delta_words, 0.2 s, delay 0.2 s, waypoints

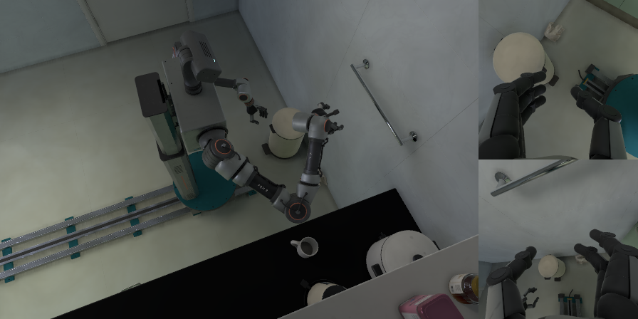R 411 1234 737, 67 59 46, 37 27 -89, 62, tips 0 -45 145, 23 57 147, 0 34 147, -23 57 147. L 140 1755 1033, 45 87 -21, -61 13 -79, 40, tips 0 30 145, 23 -28 147, 0 -28 146, -23 -28 146. Base. Camera 2329, 1 92 40, 100 -1 0

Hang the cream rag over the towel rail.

R right 0 cw 1 open 1t500499501i500501500m500500500r500500500 L away 1 tipaway 0 open 1t500500500i500501500m500500500r500499500 B519501547
